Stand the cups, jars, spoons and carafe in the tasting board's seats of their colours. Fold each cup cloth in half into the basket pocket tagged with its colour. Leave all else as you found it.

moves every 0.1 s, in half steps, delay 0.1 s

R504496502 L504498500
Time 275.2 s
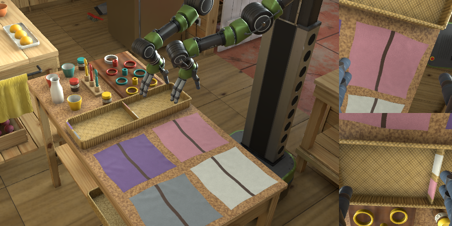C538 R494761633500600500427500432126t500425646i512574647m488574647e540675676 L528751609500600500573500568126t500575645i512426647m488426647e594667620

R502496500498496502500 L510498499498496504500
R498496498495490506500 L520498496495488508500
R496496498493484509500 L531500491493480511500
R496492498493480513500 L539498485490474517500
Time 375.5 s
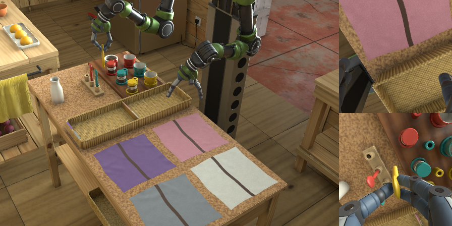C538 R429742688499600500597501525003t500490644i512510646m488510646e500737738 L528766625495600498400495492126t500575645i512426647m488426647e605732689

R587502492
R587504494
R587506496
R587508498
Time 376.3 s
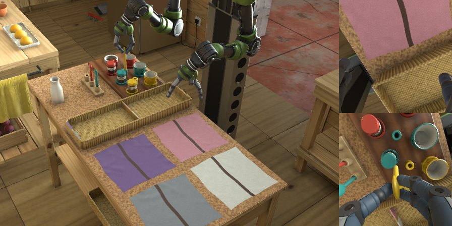C538 R456744686499600500597501525003t500490645i512510646m488510646e513739747 L528766625495600498400495492126t500575645i512426647m488426647e605732689

R546514500
R532516501
R522516500
R516518501
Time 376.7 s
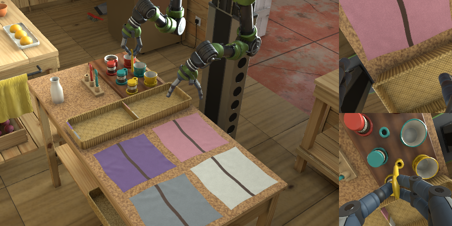C538 R464746685499600500597501525003t500490645i512510646m488510646e516739752 L528766625495600498400495492126t500575645i512426647m488426647e605732689

R514520501
R512520501
R510516501
hold
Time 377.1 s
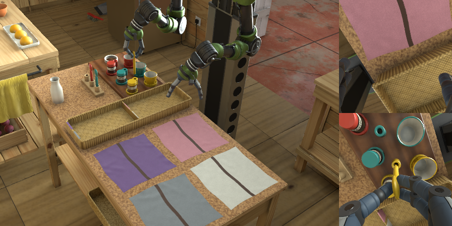C538 R466750685500600500597500525003t500490645i512510646m488510646e517739754 L528766625495600498400495492126t500575645i512426647m488426647e605732689

hold
hold
hold
R500504502
R500508502
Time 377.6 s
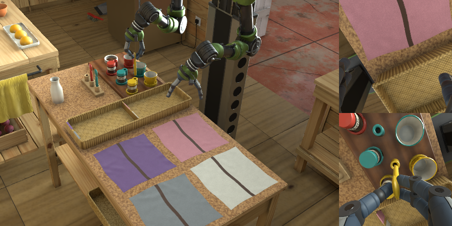C538 R467751685500600500597500525003t500490645i512510646m488510646e518739755 L528766625495600498400495492126t500575645i512426647m488426647e605732689

R498514500
R498516500
R498520500
R500520500
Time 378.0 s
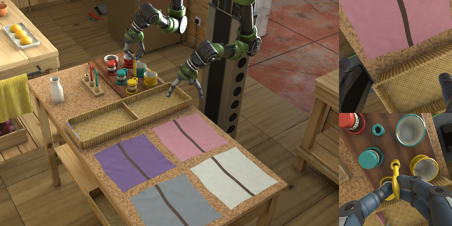C538 R466753685500600500597500525003t500490645i512510646m488510646e518739756 L528766625495600498400495492126t500575645i512426647m488426647e605732689

R500522500
R502524502
R500526502
R502528502
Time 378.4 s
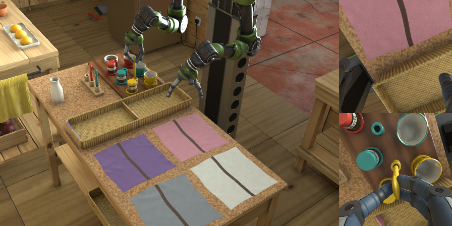C538 R466756685500600500597500525003t500490645i512510646m488510646e519739758 L528766625495600498400495492126t500575645i512426647m488426647e605732689

R500528502
R502526502
R502524502
R500518502
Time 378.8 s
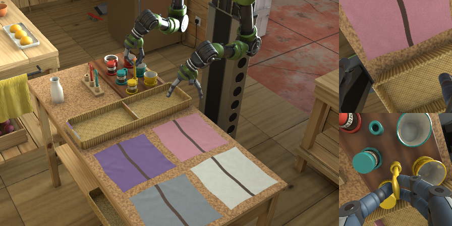C538 R466761685500600500597500525003t500490645i512510646m488510646e520739760 L528766625495600498400495492126t500575645i512426647m488426647e605732689

R500512502
hold
R502502500
hold
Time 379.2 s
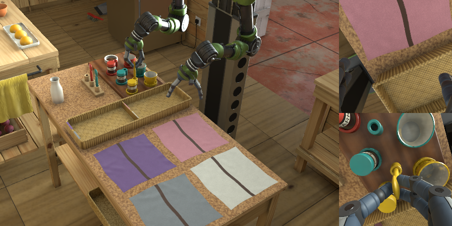C538 R466763685500600500597500525003t500490645i512510646m488510646e521739761 L528766625495600498400495492126t500575645i512426647m488426647e605732689

R502500500
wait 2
R500502500
Rt500505498i500495498m500496498
R500502502t500502499i500498499m500499499
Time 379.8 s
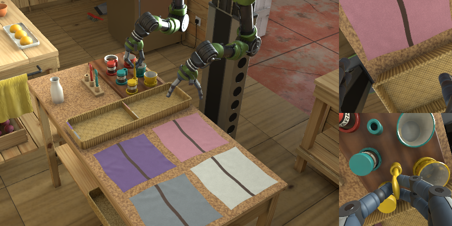C538 R466764685500600500597500525003t500490645i512510646m488510646e521739761 L528766625495600498400495492126t500575645i512426647m488426647e605732689

Rt500499500i500501500m500501500
R502500502t500498500i500502500m500502500
Rt500497500i500503500m500503500
Rt500496500i500504500m500504500
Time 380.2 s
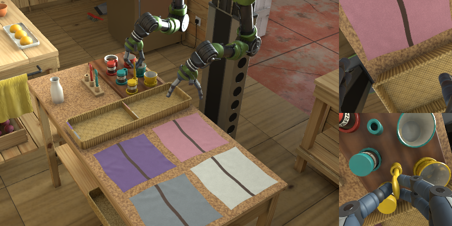C538 R466764685500600500597500525005t500489645i512511646m488511646e521739761 L528766625495600498400495492126t500575645i512426647m488426647e605732689

Rt500488500i500512500m500512500
Rt500482500i500517500m500517500
Ri500515500
Rt500491500
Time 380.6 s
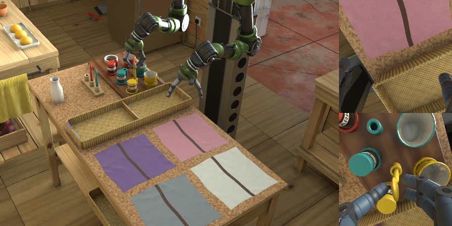C538 R466764685500600500597500525026t500478645i512521646m488521646e521739761 L528766625495600498400495492126t500575645i512426647m488426647e605732689

hold
hold
hold
hold
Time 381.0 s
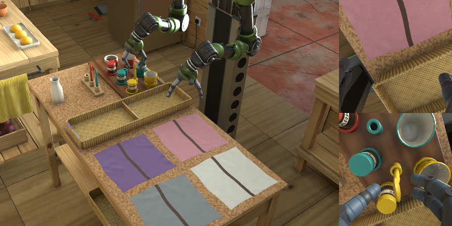C538 R466764685500600500597500525044t500469645i512530647m488530646e521739761 L528766625495600498400495492126t500575645i512426647m488426647e605732689

R500488500
R502478500
R500464500
R500458500
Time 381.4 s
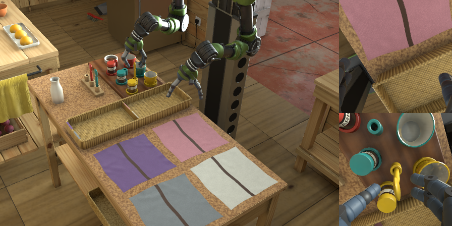C538 R466763685500600500597500525044t500469645i512530647m488530646e521739760 L528766625495600498400495492126t500575645i512426647m488426647e605732689

R500454500
R498456498
R492462495
R481468492500498500500
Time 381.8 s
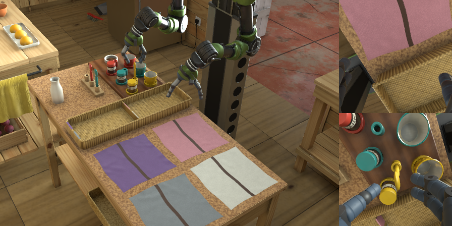C538 R466756685500600500597500525044t500469645i512530646m488530646e519739757 L528766625495600498400495492126t500575645i512426647m488426647e605732689

R463470485
R446472479500496500500
R430476472500496500500
R421480467500494500500
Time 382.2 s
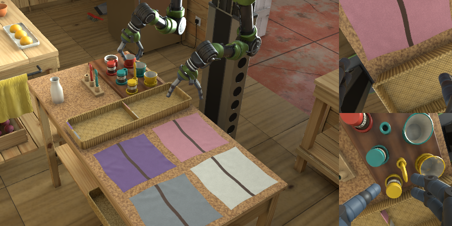C538 R461751683500600500596500526044t500469645i512530647m488530646e516739751 L528766625495600498400495492126t500575645i512426647m488426647e605732689

R417484464500494502500
R417486464500494502500
R419490467500494502500
R419494467500494502500
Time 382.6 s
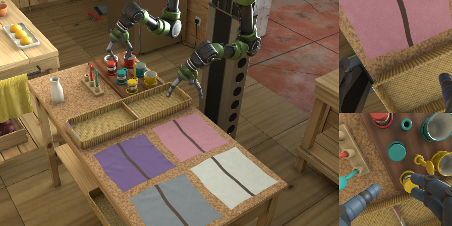C538 R448749677500600500596500530044t500469645i512530646m488530646e508738742 L528766625495600498400495492126t500575645i512426647m488426647e605732689

R417502466500494500500
R416508468500494500500
R419514467498494500500
R425516467498494502500
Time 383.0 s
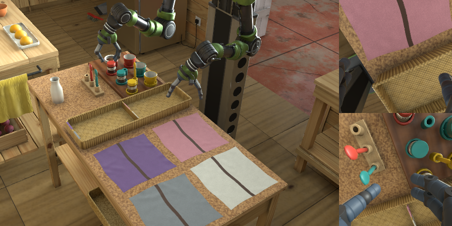C538 R434749672500600501595500533044t500469645i512530646m488530646e500736734 L528766625495600498400495492126t500575645i512426647m488426647e605732689

R438518472
R454520480
R471522489
R484526495
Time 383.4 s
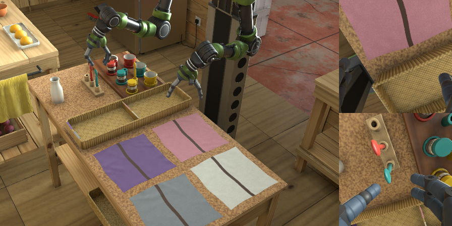C538 R423752667500600500594500535044t500469645i512530646m488530646e494733729 L528766625495600498400495492126t500575645i512426647m488426647e605732689

R492532497
R496538500
R498540500
R500538500
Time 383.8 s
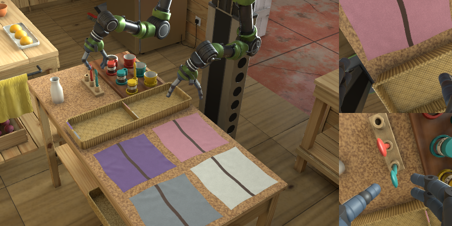C538 R421757666500600500594500535044t500469645i512530646m488530646e494733730 L528766625495600498400495492126t500575645i512426647m488426647e605732689

R500534500
R498528500
hold
hold
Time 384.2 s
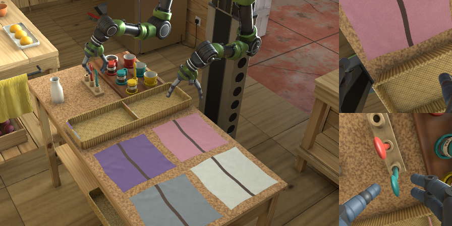C538 R421763666500600500594500535044t500469645i512530646m488530646e495734731 L528766625495600498400495492126t500575645i512426647m488426647e605732689

hold
R502500502
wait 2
Rt500504500i500496500m500497500
Ri500495500m500496500
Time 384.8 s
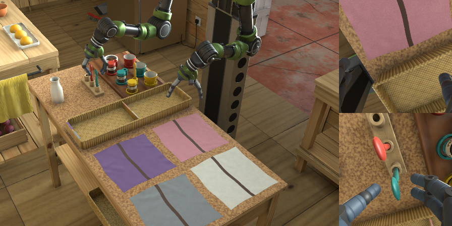C538 R420764666499600500594501535044t500469645i512530646m488530646e495734731 L528766625495600498400495492126t500575645i512426647m488426647e605732689

Rt500504500
Rt500504500i500495500m500496500
Rt500500501i500499500m500501500
Rt500503499i500497499m500498500
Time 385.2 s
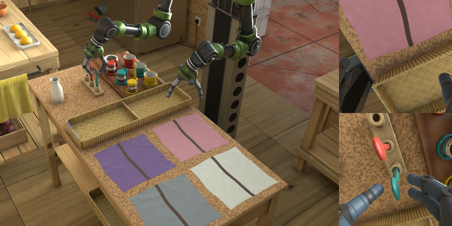C538 R420764666499600500594501535034t500474645i512525646m488525646e495734731 L528766625495600498400495492126t500575645i512426647m488426647e605732689

Rt500502500i500499500m500498501
Ri500498500m500499500
Rt500505499i500496500m500497500
Rt500501500i500499500m500499500
Rt500504499i500498499m500496499
Rt500503501i500496501m500496501
hold
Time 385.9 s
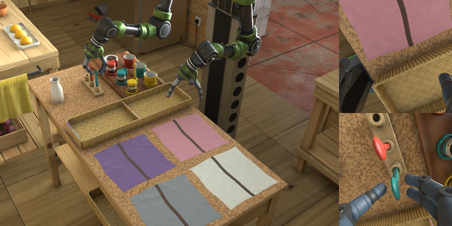C538 R421764666499600500594501535027t500478645i512521646m488523646e495734731 L528766625495600498400495492126t500575645i512426647m488426647e605732689

Rt500503501m500496501
Rt500504500i500495500m500494500
Rt500505500i500494500m500494500
Rt500505500i500494500m500494500
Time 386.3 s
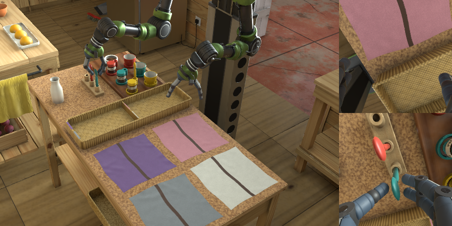C538 R420764666499600500594501535018t500482646i512517647m488518647e495734731 L528766625495600498400495492126t500575645i512426647m488426647e605732689

Rt500505500i500494500m500494500
Rt500505500i500494499m500494499
Rt500505500i500494499m500494499
Rt500501500i500499500m500497500
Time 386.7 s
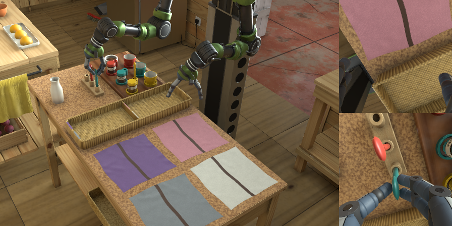C538 R421764666499600500594501535006t500488646i512510647m488511647e495734731 L528766625495600498400495492126t500575645i512426647m488426647e605732689

Rt500503498i500497499m500497499
R502498500t500507497i500495498m500495498
R502490500t500509496i500493497m500494497
R502480500
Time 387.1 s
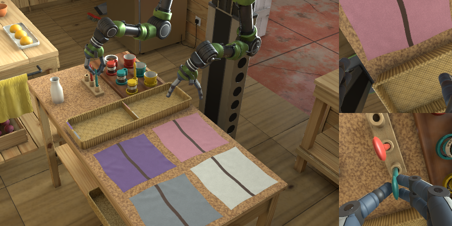C538 R421764666499600500594501535004t500489645i512509647m488509647e495734731 L528766625495600498400495492126t500575645i512426647m488426647e605732689

R502470500t500509496i500492497m500493497
R502466500
R502462500
R502458502
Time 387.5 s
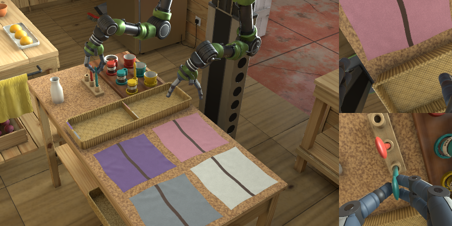C538 R421760666499600500594501535002t500490645i512509647m488509647e494734730 L528766625495600498400495492126t500575645i512426647m488426647e605732689

R502454502
R504452502
R507448507
R513444513
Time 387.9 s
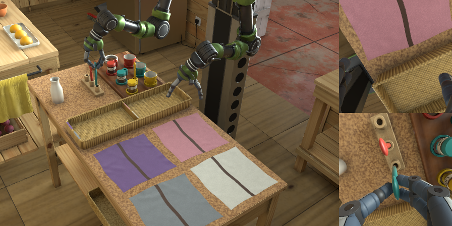C538 R421754666499600500594501535002t500490645i512509647m488509647e493733729 L528766625495600498400495492126t500575645i512426647m488426647e605732689

R520446526
R525452538
R529466553502502500500
R532476563502506500500
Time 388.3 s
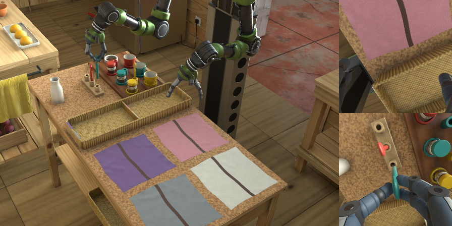C538 R423745669499600500594501535002t500490645i512509647m488509647e493733729 L528766625495600498400495492126t500575645i512426647m488426647e605732689

R535484575500514498500
R539488584500518498500
R542492586500522498500
R547496585500522500500
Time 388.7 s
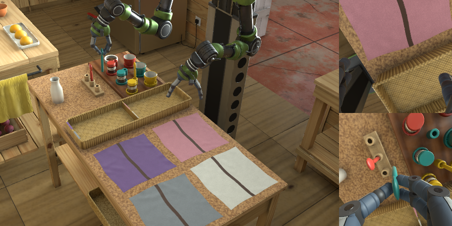C538 R429742680499600500595501530002t500490645i512509647m488509647e497735734 L528766625495600498400495492126t500575645i512426647m488426647e605732689

R551500577502520500500
R554502569502518500500
R557506561502516500500
R557510557500514500500
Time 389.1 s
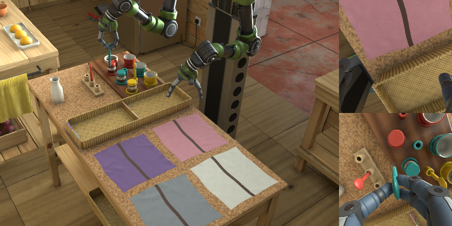C538 R436742692499600500598501519002t500490645i512509647m488509647e505738742 L528766625495600498400495492126t500575645i512426647m488426647e605732689

R557512553500512500500
R554514551500512500500
R546516542
R537518533500508498500
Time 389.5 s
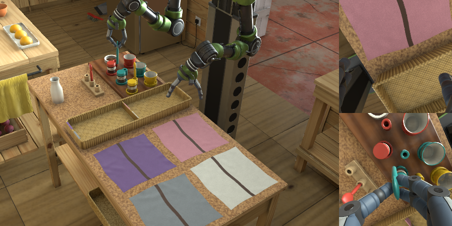C538 R445744701499600500599501512002t500490645i512509647m488509647e514739750 L528766625495600498400495492126t500575645i512426647m488426647e605732689

R526518522
R517520516
R511522511
R509522509
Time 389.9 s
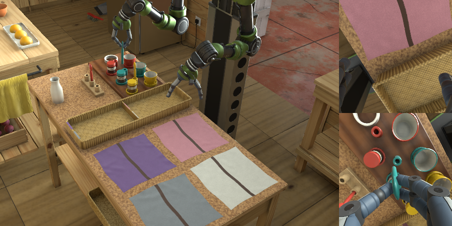C538 R450747705500600500600500508002t500490645i512509647m488509647e520739756 L528766625495600498400495492126t500575645i512426647m488426647e605732689

R507520509
R505516507
R504510504
R502506502
